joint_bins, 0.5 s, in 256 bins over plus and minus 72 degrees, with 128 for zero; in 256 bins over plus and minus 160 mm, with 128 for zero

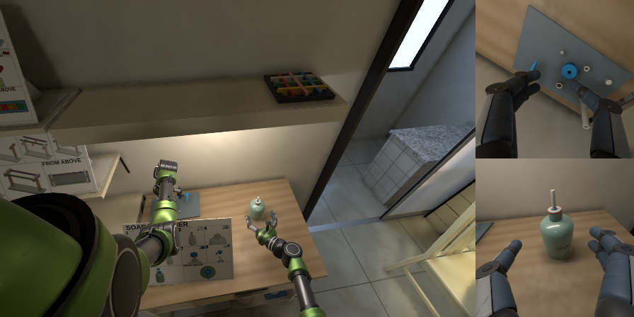R joints -24 5 66 90 -45 -2, 580 97 115, 83 46 -31, 49 -87 0, 105, tips 0 -62 146, 12 61 147, -12 61 147. L joints 34 26 62 -27 -96 -69, 519 549 104, 20 -7 -98, -80 56 -20, 44, tips 0 31 146, 12 -30 147, -12 -30 147. Torso joints 761. Base. Camera 110 32 970, 66 25 -71, 36 -93 0

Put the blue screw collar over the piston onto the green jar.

127 131 123 130 130 125 214 128 128 128 128 128 128 128 128 128 125 132 112 112 145 112 88 128 128 128 128 128 128 128 128 128 128 128 128 128
